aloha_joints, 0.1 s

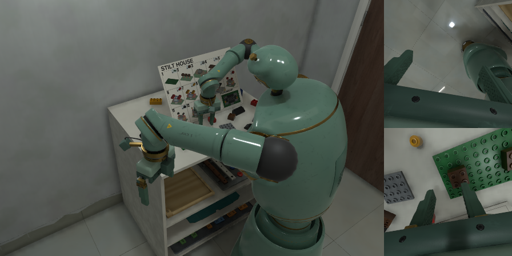R joints 122 30 -105 118 -112 92 -85, 467 -97 58, 0 0 -100, 60 80 0, 43. L joints 50 141 -27 120 164 -98 31, 327 467 255, 0 0 -100, 0 -100 0, 110. Torso joints 146. Base. Camera -47 945 926, 39 -69 -61, -86 -50 2
[0.868, 2.459, -0.465, 2.088, 2.860, -1.714, 0.534, 1.00, 2.128, 0.532, -1.837, 2.057, -1.949, 1.608, -1.488, 0.39, 0.146, 0.000, 0.000, 0.000]

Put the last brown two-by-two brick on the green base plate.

[0.869, 2.459, -0.466, 2.089, 2.860, -1.714, 0.534, 1.00, 2.142, 0.651, -1.843, 2.149, -1.969, 1.629, -1.360, 0.43, 0.145, 0.000, 0.000, 0.000]
